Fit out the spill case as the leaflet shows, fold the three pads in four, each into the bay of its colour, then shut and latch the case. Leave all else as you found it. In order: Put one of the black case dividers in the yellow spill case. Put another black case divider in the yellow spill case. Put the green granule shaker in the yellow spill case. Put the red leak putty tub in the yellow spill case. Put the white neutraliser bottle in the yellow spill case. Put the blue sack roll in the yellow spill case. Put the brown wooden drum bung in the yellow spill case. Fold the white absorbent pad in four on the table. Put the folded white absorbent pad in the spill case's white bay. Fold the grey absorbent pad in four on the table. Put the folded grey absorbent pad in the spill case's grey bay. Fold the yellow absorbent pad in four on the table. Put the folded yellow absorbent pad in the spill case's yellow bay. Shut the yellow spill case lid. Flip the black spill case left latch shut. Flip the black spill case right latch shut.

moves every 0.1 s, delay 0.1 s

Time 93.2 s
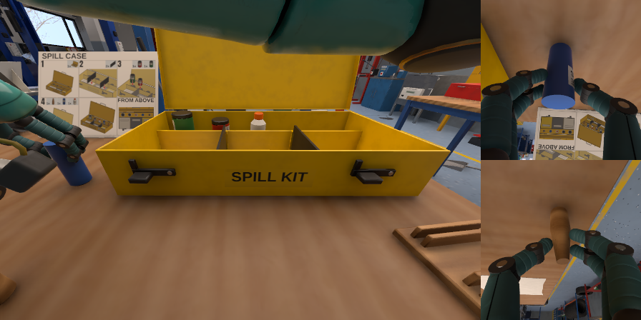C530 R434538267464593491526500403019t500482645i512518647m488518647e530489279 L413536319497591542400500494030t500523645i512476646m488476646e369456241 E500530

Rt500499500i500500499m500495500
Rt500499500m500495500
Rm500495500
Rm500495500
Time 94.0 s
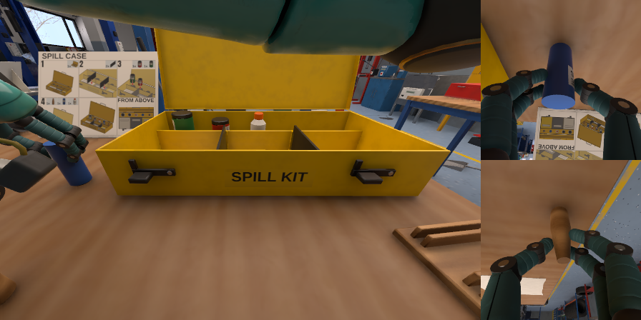C530 R434538267464593491526500403013t500482646i512518647m488507647e530489279 L413536319497591542400500494030t500523645i512476646m488476646e369456241 E500530

R500483501t500509497i500494498m500496498 L500491500
R500471501i500493498 L500483500
R499460500t500508497i500491497m500497499 L500477499
R500452500t500509496i500490496m500496498 L500473499
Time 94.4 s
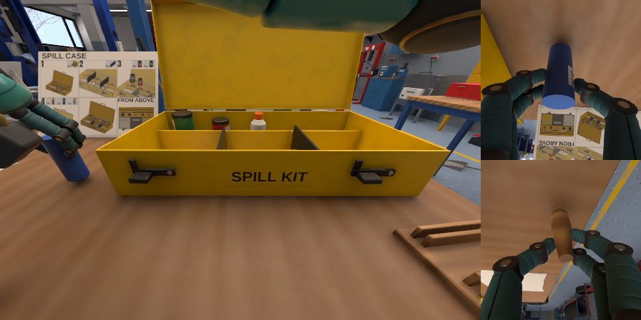C530 R434530268464593491526500403008t500486645i512518647m488504645e530486280 L413532319498591542400500494030t500523645i512476646m488476646e369454240 E500530

R503449501i500489496 L501473501
R508455504500503500500t500509496i500488496m500497499 L500474501
R514467508500508500500 L499473501
R518480511499513500500t500510496i500487496 L500472501
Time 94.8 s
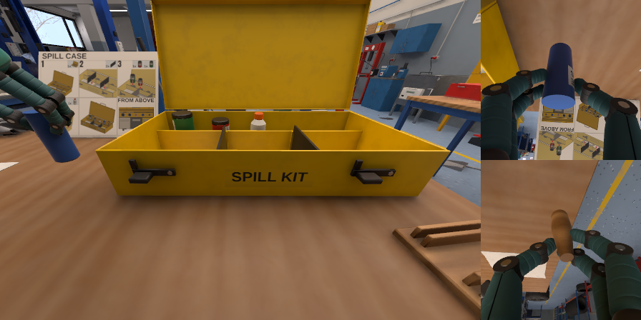C530 R436510269464593492524500403006t500487644i512518646m488502644e529474281 L413521319497591542400500494030t500523645i512476646m488476646e368450238 E500530

R521490513500516500500 L501473501
R525497515500517500500i500486495 L503475502500501500500
R528499517500518500500t500510496i500485495 L505478504500502500500
R529499518500518500500t500511496 L507482506500505500500e503493503
